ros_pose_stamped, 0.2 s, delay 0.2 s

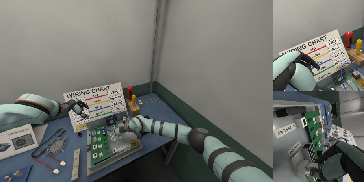R 473 138 64, 48 29 -83, -42 91 7, 0, tips 11 31 104, 13 49 105, 5 38 53. L 420 253 313, 21 -43 -88, -90 -43 -1, 33, tips 12 -8 104, 12 -71 105, 5 -36 62. Base. Camera 121 4 644, 83 3 -56, 3 -100 0
right_pose: {position: {x: 0.4731, y: 0.1376, z: 0.0639}, orientation: {x: -0.195, y: 0.936, z: 0.096, w: 0.277}}
right_gripper: {position: 0.0000}
right_thumb: {thumb_x: 0.0114, thumb_y: 0.0310, thumb_z: 0.1042}
right_index: {index_x: 0.0132, index_y: 0.0490, index_z: 0.1053}
right_middle: {middle_x: 0.0054, middle_y: 0.0379, middle_z: 0.0526}
left_pose: {position: {x: 0.4198, y: 0.2527, z: 0.3128}, orientation: {x: 0.819, y: -0.517, z: 0.211, w: 0.129}}
left_gripper: {position: 0.0335}
left_thumb: {thumb_x: 0.0121, thumb_y: -0.0077, thumb_z: 0.1045}
left_index: {index_x: 0.0125, index_y: -0.0711, index_z: 0.1052}
left_middle: {middle_x: 0.0054, middle_y: -0.0364, middle_z: 0.0625}
base: {forward: 0.0000, left: 0.0000, turn_left: 0.000}

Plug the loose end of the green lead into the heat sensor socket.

right_pose: {position: {x: 0.4737, y: 0.1380, z: 0.0598}, orientation: {x: -0.195, y: 0.936, z: 0.096, w: 0.276}}
right_thumb: {thumb_x: 0.0169, thumb_y: 0.0570, thumb_z: 0.0922}
right_index: {index_x: 0.0185, index_y: 0.0232, index_z: 0.0924}
right_middle: {middle_x: 0.0054, middle_y: 0.0379, middle_z: 0.0525}
left_pose: {position: {x: 0.4208, y: 0.2533, z: 0.3122}, orientation: {x: 0.819, y: -0.517, z: 0.211, w: 0.130}}
left_gripper: {position: 0.0338}
left_thumb: {thumb_x: 0.0123, thumb_y: -0.0073, thumb_z: 0.1045}
left_index: {index_x: 0.0125, index_y: -0.0713, index_z: 0.1052}
left_middle: {middle_x: 0.0054, middle_y: -0.0364, middle_z: 0.0626}
base: {forward: 0.0000, left: 0.0001, turn_left: 0.000}
